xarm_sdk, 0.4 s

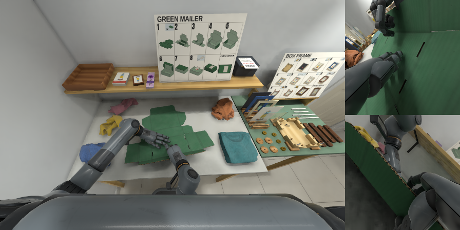R 351 4 60, 43 5 -90, 81 43 41, 21, tips 16 19 110, 26 70 109, 6 44 75, -13 40 67. L 430 126 -4, 0 -10 -100, 10 99 -9, 30, tips 58 -103 74, 34 -146 91, 6 -154 100, -22 -142 100. Base. Head 0 53. Camera 124 1 715, 60 0 -80, 0 -100 0
right.set_servo_cartesian([350.8, 4.3, 59.7, 155.8, 8.1, 114.6])
right.set_gripper_position(184)
right.move_thumb(16.1, 19.3, 109.7)
right.move_index(26.0, 69.5, 109.1)
right.move_middle(5.6, 43.8, 74.7)
right.move_ring(-13.1, 40.4, 66.6)
left.set_servo_cartesian([429.7, 126.5, -4.4, -174.5, 0.3, 174.4])
left.set_gripper_position(269)
left.move_thumb(57.9, -103.4, 73.8)
left.move_index(33.8, -146.5, 91.1)
left.move_middle(5.6, -154.0, 99.8)
left.move_ring(-21.6, -141.8, 100.4)
base.move(0.0, 0.0, 0.0)
head.move(0.0, 53.0)

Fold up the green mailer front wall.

right.set_servo_cartesian([322.5, -30.7, 103.2, 169.1, 4.7, 112.7])
right.set_gripper_position(105)
right.move_thumb(15.3, 28.7, 105.7)
right.move_index(26.1, 72.2, 109.1)
right.move_middle(5.6, 43.8, 74.8)
right.move_ring(-13.1, 40.4, 66.7)
left.set_servo_cartesian([419.0, 138.3, 14.6, -179.9, -0.1, 172.1])
left.set_gripper_position(165)
left.move_thumb(57.5, -103.2, 73.8)
left.move_index(32.6, -134.9, 104.2)
left.move_middle(5.6, -141.6, 112.9)
left.move_ring(-21.8, -144.4, 96.4)
